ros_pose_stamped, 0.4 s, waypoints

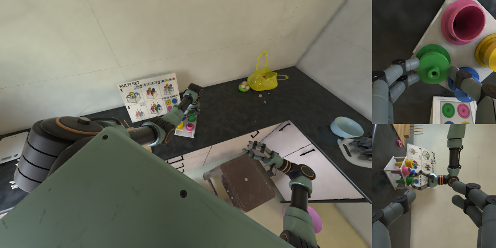R 479 -103 251, 0 100 0, 0 0 100, 52, tips 0 -35 146, 12 34 147, -12 34 147. L 587 285 121, -2 4 -100, -81 59 4, 39, tips 0 29 145, 12 -28 146, -12 -27 146. Base. Head 32 57. Camera 114 37 837, 46 29 -84, 53 -85 0
right_pose: {position: {x: 0.4785, y: -0.1029, z: 0.2511}, orientation: {x: -0.001, y: -0.708, z: -0.706, w: 0.000}}
right_gripper: {position: 0.0525}
right_thumb: {thumb_x: 0.0000, thumb_y: -0.0353, thumb_z: 0.1457}
right_index: {index_x: 0.0115, index_y: 0.0342, index_z: 0.1467}
right_middle: {middle_x: -0.0115, middle_y: 0.0343, middle_z: 0.1470}
left_pose: {position: {x: 0.5875, y: 0.2853, z: 0.1211}, orientation: {x: -0.454, y: 0.891, z: 0.020, w: 0.000}}
left_gripper: {position: 0.0395}
left_thumb: {thumb_x: 0.0000, thumb_y: 0.0287, thumb_z: 0.1452}
left_index: {index_x: 0.0115, index_y: -0.0284, index_z: 0.1461}
left_middle: {middle_x: -0.0115, middle_y: -0.0275, middle_z: 0.1463}
base: {forward: 0.0000, left: 0.0000, turn_left: 0.000}
head: {pan: 0.557, tilt: 0.995}

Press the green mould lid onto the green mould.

right_pose: {position: {x: 0.4787, y: -0.1029, z: 0.2511}, orientation: {x: -0.001, y: -0.708, z: -0.706, w: 0.000}}
right_gripper: {position: 0.0529}
right_thumb: {thumb_x: 0.0000, thumb_y: -0.0356, thumb_z: 0.1457}
right_index: {index_x: 0.0115, index_y: 0.0345, index_z: 0.1468}
right_middle: {middle_x: -0.0115, middle_y: 0.0345, middle_z: 0.1470}
left_pose: {position: {x: 0.5874, y: 0.2851, z: 0.1207}, orientation: {x: -0.454, y: 0.891, z: 0.020, w: 0.000}}
left_gripper: {position: 0.0479}
left_thumb: {thumb_x: 0.0000, thumb_y: 0.0333, thumb_z: 0.1455}
left_index: {index_x: 0.0115, index_y: -0.0335, index_z: 0.1464}
left_middle: {middle_x: -0.0115, middle_y: -0.0326, middle_z: 0.1466}
